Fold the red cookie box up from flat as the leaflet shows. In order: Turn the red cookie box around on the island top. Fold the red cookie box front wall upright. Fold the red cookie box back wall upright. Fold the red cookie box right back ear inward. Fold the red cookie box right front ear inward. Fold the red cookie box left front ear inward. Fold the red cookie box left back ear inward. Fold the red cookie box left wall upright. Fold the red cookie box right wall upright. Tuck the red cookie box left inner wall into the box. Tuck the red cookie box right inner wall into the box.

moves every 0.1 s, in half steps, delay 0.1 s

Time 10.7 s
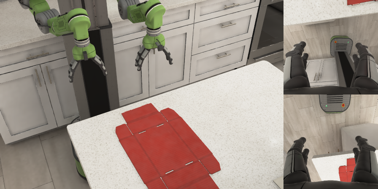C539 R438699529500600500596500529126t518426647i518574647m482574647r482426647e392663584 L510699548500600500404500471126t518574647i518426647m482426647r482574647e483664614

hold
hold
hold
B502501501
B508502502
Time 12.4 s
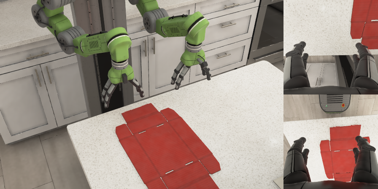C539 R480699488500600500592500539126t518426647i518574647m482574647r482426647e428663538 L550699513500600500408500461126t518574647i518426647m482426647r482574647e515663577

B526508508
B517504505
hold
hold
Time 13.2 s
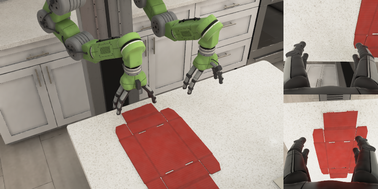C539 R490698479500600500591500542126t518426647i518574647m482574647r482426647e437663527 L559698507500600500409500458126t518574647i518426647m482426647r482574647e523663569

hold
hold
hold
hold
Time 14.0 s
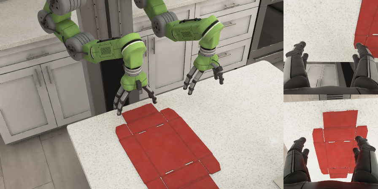C539 R491699479500600500591500542126t518426647i518574647m482574647r482426647e437663527 L560699506500600500409500458126t518574647i518426647m482426647r482574647e523663568

E441555
hold
hold
hold
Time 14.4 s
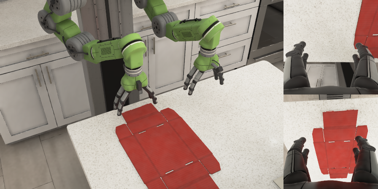C539 R491699478500600500591500541126t518426647i518574647m482574647r482426647e437663527 L560699506500600500409500458126t518574647i518426647m482426647r482574647e523663568

hold
hold
hold
hold
R498508481501500498500t500505500i500495500m500495500r500505500 L493508481499500502500t500494500i500506500m500506500r500494500
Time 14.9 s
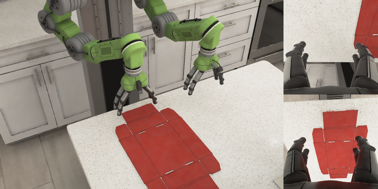C539 R491699479500600500591500542126t518426647i518574647m482574647r482426647e437663527 L560699506500600500409500458126t518574647i518426647m482426647r482574647e523663568

R497516459502500496500t500511500i500489500m500489500r500511500 L485516460498500504500t500489500i500511500m500511500r500489500
R496522446502498495500t500512500i500489500m500489500r500511500 L482522448498498505500t500488500i500512500m500512500r500488500
R496524441502498495500t500510499i500489499m500489499r500511499 L482522443496498505500t500491500i500511500m500511500r500489500
R496524441501500494500t500507500i500489500m500489500r500511500 L482522443496500505500t500493500i500511500m500511500r500489500
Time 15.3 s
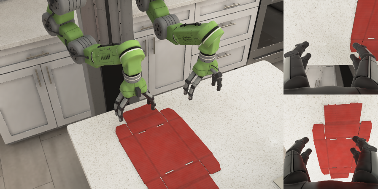C539 R491701473502600501591498542116t518434647i518566647m482566647r482434647e440665523 L558701501498600500409498458116t518566647i518434647m482434647r482566647e525664564

R495522443501500494500t500505500i500489500m500489500r500511500e511508470 L481522445496500505500t500495500i500511500m500511500r500489500
R494522445501498494500t500505500i500488500m500488500r500512500e510502467 L481522445495498506500t500495500i500511500m500511500r500489500e510504465
R493522444501498494500t500506500i500489499m500489499r500511499 L481522445495498506500t500494500i500511499m500511499r500489499e509494467
R495522443501500494500t500507500i500489494m500489494r500511494e506508478 L481522445496498505500t500493500i500511494m500511494r500489494e509492467
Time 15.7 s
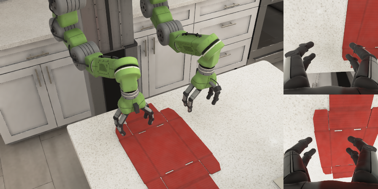C539 R490707460506600504590493542094t518443647i518553647m482553647r482447647e443667515 L554707488494600498410494457093t518557647i518447647m482447647r482553647e528666555

R496522441501500494500t500508500i500488489m500488489r500512489 L481522445496500505500t500492499i500512489m500512489r500488489e507496466
R496524441501498494500t500509498i500487485m500487485r500513485 L484522444496500505500t500491498i500513485m500513485r500487485
R497526444501498494500t500509495i500489489m500489489r500511489 L483524446494498504500t500491495i500511489m500511489r500489489
R496528446501498494500t500509491i500497494m500497494r500503494 L482530448493498506500t500491492i500504494m500504494r500496494
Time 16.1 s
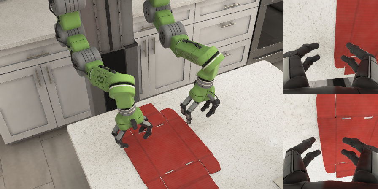C539 R489712447510599506590488543069t518452647i518537639m482537639r482463639e445669506 L550712475490599496410489457069t518548646i518463639m482463639r482537639e530665547

R496534452501500494500t500510488i500497498m500497498r500503498 L484536453495498506500t500490488i500503498m500503498r500497498
R495538472498500495500t500512489 L491538472496498505500t500488488
R498536490498500495500t500509496i500496499m500496499r500504499 L497534492497500503500t500491496i500504499m500504499r500496499
R499520502t500504503i500488496m500488496r500512496 L498520504t500496503i500512496m500512496r500488496
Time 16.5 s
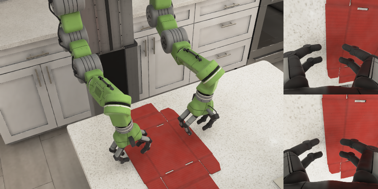C539 R489720435515599508588483544046t518467634i518529631m482529631r482471631e446671499 L546720463485599493412484456046t518533634i518471631m482471631r482529631e531667540

Rt500495503i500499500m500499500r500501500 L500506504t500505503i500501500m500501500r500499500
Rt500499496i500502501m500502501r500498501 Lt500501496i500498501m500498501r500502501
Rt500501495 Lt500499495
R502504501t500504496 L500502500t500496496
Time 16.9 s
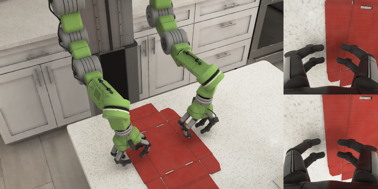C539 R489723435516598507588482544041t518468635i518525630m482525630r482475630e446672499 L546723463485599493412483456041t518532634i518475630m482475630r482525630e531668541

R504520502t500502499i500495498m500495498r500505498 L497518501t500498499i500505498m500505498r500495498
R506532505i500501500m500501500r500499500 L495532502i500499500m500499500r500501500
R507526508 L491528500
R509512509 L490512498498498499500
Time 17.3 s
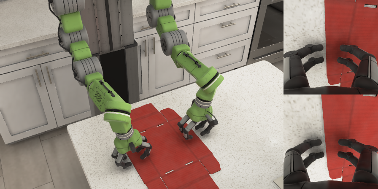C539 R490727435516598508588482544037t518472631i518525629m482525629r482475629e446674499 L546727463485599493412483456037t518528631i518475629m482475629r482525629e531670541

R511508509t500500501 L488504497
R512508512r500499501 L486504496499502502500i500499501m500499501
R506508516503506499500 L493504490499508502500
R497506521503516499500 L502504486500516500500
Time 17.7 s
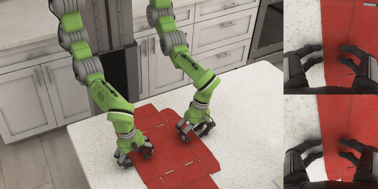C539 R492728436515599507588483544040t518472630i518528630m482528630r482472630e447674500 L544728462485599492412483456040t518528631i518472630m482472630r482528630e530670541

R490508533501526498500t500501502 L505504480500526500500
R486508544501534498500 L505504476501534503500m500500502
R487508553503536499500 L502504477501536503500
R488508556503538499500r500500501 L498506479499536502500
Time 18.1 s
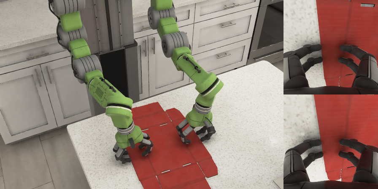C539 R490728440516599504593483532041t518471630i518528630m482528630r482472630e444676507 L545728459484599494406483469042t518528631i518471630m482472630r482528630e532668535

R491508558501538498500 L496506480499538502500i500501502
R493508558501538498500 L493506481499538502500
R494508561501538498500 L488506483499538502500i500502502
R496508562502538496500 L485506484499538502500
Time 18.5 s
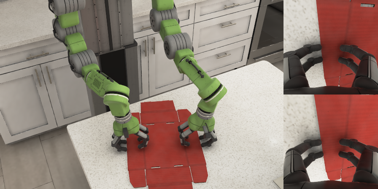C539 R487728453517599499599483502040t518472630i518528630m482528630r482472631e438677519 L545728454483599500401483499041t518528631i518471630m482472630r482528630e534666527

R499508561503538497500 L481506485499538502500
R502508558503538499500t500501502r500499500 L479506484499538502500i500502501
R505508557501538498500 L477506483502536501500
R508508554501538498500 L476508485502536501500
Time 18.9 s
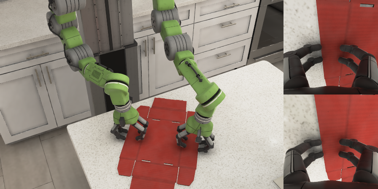C539 R487728464516599495595483475040t518472630i518528630m482528630r482473631e433677530 L543728450484599504405483526042t518528631i518471631m482472631r482528630e533664522

R512508551501538498500 L474508484501538503500i500503500
R515508549499538497500 L473506483501538503500
R519508544499538497500r500499500 L472506480501538503500
R522508539501538498500 L471506478499538502500
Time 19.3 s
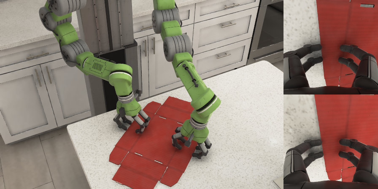C539 R488728475514599491585483450040t518472630i518528630m482528630r482472631e427676536 L538728445485599508415483550042t518528631i518471631m482472631r482528630e532661515

R524508533501538498500 L471508478500538500500i500504500
R528508530499538497500r500499501 L470506480502538501500
R531508528499538497500t501501502 L469506481502538501500
R532508526498538499500 L466506482501538503500
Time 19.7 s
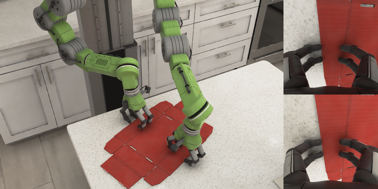C539 R493728482511599488568483429040t518472630i518528630m482528630r482472630e426674537 L533728440488599512432483572041t518528631i518471631m482472631r482528630e529656508

R535508525498540499500 L467506485501538503500
R535508520498538499500 L466506487500536500500i500504500
R530508516498530499500t500501502 L472506494500530500500
R523508513498524499500 L477506496502522501500
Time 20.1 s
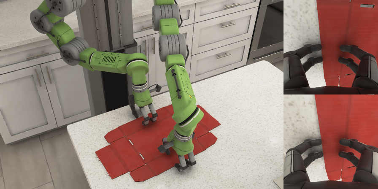C539 R499728486507599485547483413040t519472630i518528630m482528630r482472631e429673534 L527728435492599515454483587041t518528631i518471631m482472631r482528630e525651502

R511504514 L492502494502512501500i500505499m500501500
R497496512t500498502i500502500m500502500r500496501 L501496494502508501500
R479474493502502501500e495514502 L508476502498518499500m500499500
R461452469507500503500t500496501r500497500 L513458510495530498500i500498500e497532530
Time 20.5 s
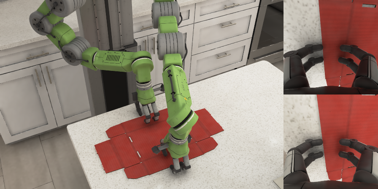C539 R501727489506599484538483409038t519474632i518528630m482528630r482471631e429672534 L525728433493598516464482591038t518528631i518475630m482474631r482528630e524647498

R444454448509498504500t500498499r500500499 L522462528493534497500
R432472436509498504500t500499498 L534474542494536495500i500497500
R434480428508498506500 L539480544494536495500
R443484419508498506500r500501500 L543484541495538496500
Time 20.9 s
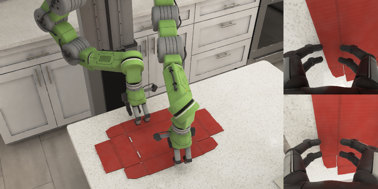C539 R490719478504599491539490408044t519470631i518530630m482530630r482469631e430672534 L529720437499599512486488598039t518528631i518473630m482472631r482528630e524657507

R465488409508498506500 L543488541495536496500
R486492401508498506500 L540490542495536496500t500502500i500497500m500497500r500502500
R511492399508496506500 L536490547495536496500t500506504i500491506m500492506r500508506
R528494401508496506500 L531490552495536496500t500510510i500487513m500487513r500513513
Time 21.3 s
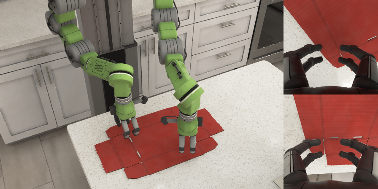C539 R482717459501600499541498409044t519470630i518530630m482530630r482470631e438669522 L538717446505600506513493599040t518529631i518472630m482472631r482528630e526666518

R541498406506498505500e561478396 L521490556495536496500t500515515i500485515m500485514r500515515
R551498413506498505500e562476398 L513492559495536496500t500514511i500490509m500490509r500510509e500520529
R566500427507498503500 L503494561495536496500t500509506i500492505m500492505r500508505
R581502443505498502500 L496496562494538495500t500505502
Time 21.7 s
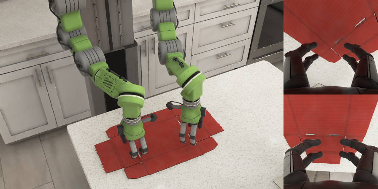C539 R488717441497600506542507410044t519470630i518530630m482530630r482470631e451664500 L543716455508600500536497593069t518542643i518457644m482457644r482543644e526674531

R592506467505496502500 L487498562495536496500t500501500m500497501r500503501
R597508485505496502500 L482498560495536496500t500501500
R588512496 L481500557495536496500
R572518500500500500500 L480500559495536496500t500501500
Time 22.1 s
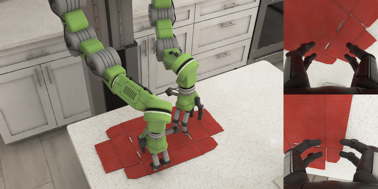C539 R508719430493599514544516412044t519470630i518530630m482530630r482470631e467654484 L541715469511599491563500578081t518548647i518451647m482451647r482549647e524680546

R545526503 L476500557495536496500
R521528503 L471500553495536496500
R505520502 L464500550495536496500
L458500544495536496500
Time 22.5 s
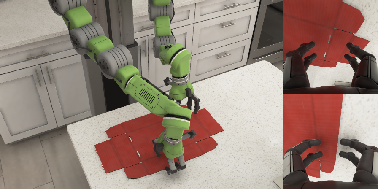C539 R518724430491599515544517412044t519470630i518530630m482530630r482470631e475650480 L537715479511598485579500561082t518549647i518451647m482451647r482549647e521685561

L447500539496530498500
L434500534498520499500
L427502524498510499500
L430508514
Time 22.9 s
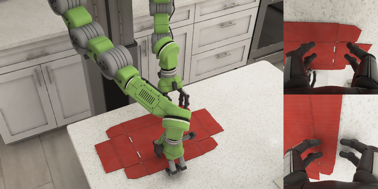C539 R519726430492599514544516412044t519470630i518530630m482530630r482470631e475651480 L525715489509597478592500539082t518549647i518451647m482451647r482549647e519688572

L450522508
L476528504
L492518503e499510502
L497506501e499508497
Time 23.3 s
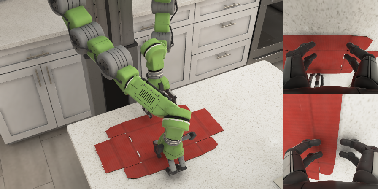C539 R519726430492599514544516412044t519470630i518530630m482530630r482470631e475651480 L514719491510597478593499538082t518549647i518451647m482451647r482549647e519688575

Le499502497
hold
hold
hold
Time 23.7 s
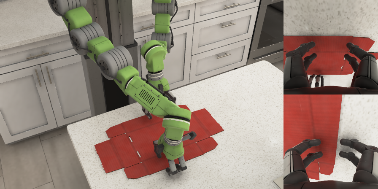C539 R519726430492599514544516412044t519470630i518530630m482530630r482470631e475651480 L514720491509597478593500538082t518549647i518451647m482451647r482549647e519689575

hold
L497498503
R497496503
hold
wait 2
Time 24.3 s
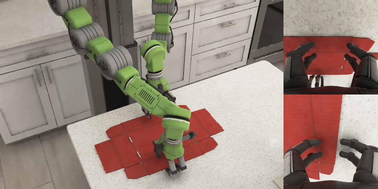C539 R519725430493599514544516412044t519470630i518530630m482530630r482470631e475651480 L514720491509597478593500538082t518549647i518451647m482451647r482549647e519689575

R507498503500496500500 L501514503500498500500
R515498505498494499500 L504528502500496500500
R511506505496492498500 L504530502500496500500
R502514505496492498500 L501524503
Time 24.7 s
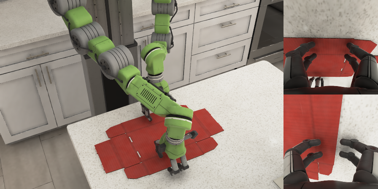C539 R521725430492599513546515413044t519470630i518530630m482530630r482470631e476651480 L514723491509597478592500539082t518549647i518451646m482451647r482549647e519690576

R496516505496490505500 L500524504
R495510502494486508500 L501524503
R494504504495486506500
R491504509498488504500
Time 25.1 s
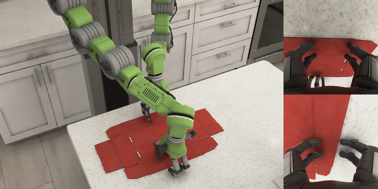C539 R520728431488599508554513417044t519470630i518530630m482530630r482470631e477653481 L514723491509597478592501540082t518550646i518452646m482451647r482549647e519690575

R493504510502492501500i500500501 Lt501499501
R494504508503494499500i500500502 Lt501499501i500499502
R495502506510496492500i500498501
R496500505521500483500i500497501 Lt501498501
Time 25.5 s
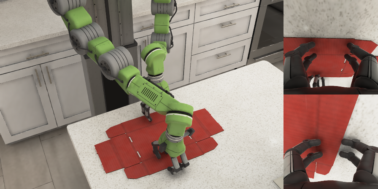C539 R519727432489599508559513420048t519470630i518533630m482530630r482470631e475655483 L514723491509597478592501539082t518550646i518451646m482451647r482549647e519690575

R497500503525500479500i500495500
R497498501526498477500i500493500 L500524504i500499502
R497496501527496475500
R498494504527498475500i500492498m500501501
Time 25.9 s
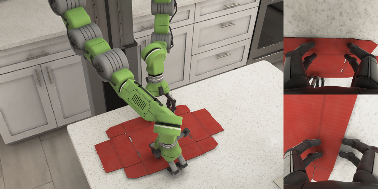C539 R519727432505597525562517423048t519470630i518534632m482529629r482470631e472653478 L514723491509597478592501539082t519550647i518451646m482451647r482549647e519690575

R499496506523506478500i500491498m500502502
R500498509518518484500i500490497 Li500498502
R503500512510528492500e475522511 Lt500497501
R503502512506534496500i500501499
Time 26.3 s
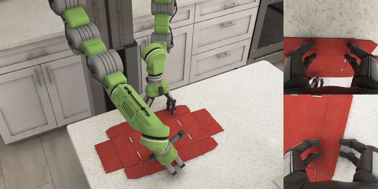C539 R520725433522590537557519420041t519470630i518526630m482530630r482470631e468650473 L514723491508597478592501539082t519550647i518452646m482451647r482549647e519690575

R505502513504536500500i500504500 Li500498502
R505504513503538503500
R505504513499534511500i500503501m500497501
R505504513497528521500m500494500
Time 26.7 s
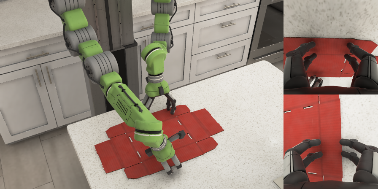C539 R521724434530590530534520408043t519470630i518529630m482536631r482470631e463656479 L514723491508597478592501539082t518550647i518452647m482451647r482549647e519689575

R506506511497522530500m500491500
R504506511499514537500m500488498 Li500497502
R500504509498508539500m500486497e546476490 Le501504512
R497504507499500537500m500483496
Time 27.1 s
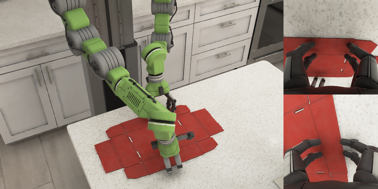C539 R523725435512596524517522404044t519470630i518530631m482540633r482470631e468653481 L514723491508597478592501539082t518549647i518451647m482451647r482549647e519689575

R491502509499486526500m500481495 Lt501497500
R487500509500472513500m500480494 Li500498501
R482502510502466505500m500478493
R482504510501466503500m500477493
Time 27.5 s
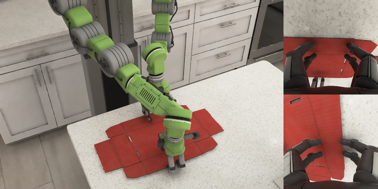C539 R521725435495597522524523406044t519470630i518530631m482539633r482470631e476648479 L514723491508597478592501538082t518549647i518451647m482451647r482549647e519689576

R489504510501480503500m500477492
Rm500476492
Rm500475491
Rm500474491
